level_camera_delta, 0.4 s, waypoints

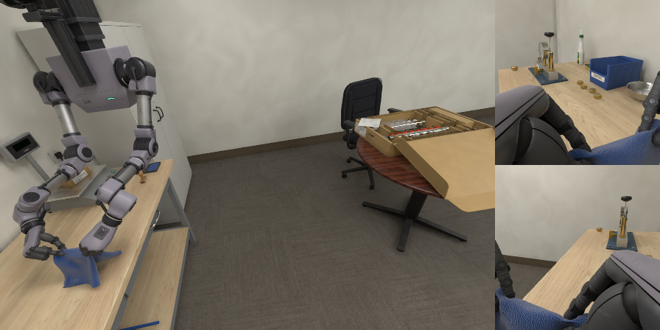R -787 609 457, 63 77 -6, 9 -15 -99, 2, tips 15 30 124, 21 48 125, 5 45 62, -12 43 55, -28 40 51. L -675 608 457, -63 78 -4, 12 15 98, 0, tips 15 -32 124, 21 -50 125, 5 -45 63, -12 -43 55, -28 -40 51. Base. Camera 900, -7 55 83, 99 13 0

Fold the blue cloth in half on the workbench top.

R498465436485503499498t501514496i499488495m500500501r500499501l500500500 L500466433485504499499t501487496i499513494m500500500r500501500l500501501 B500500500
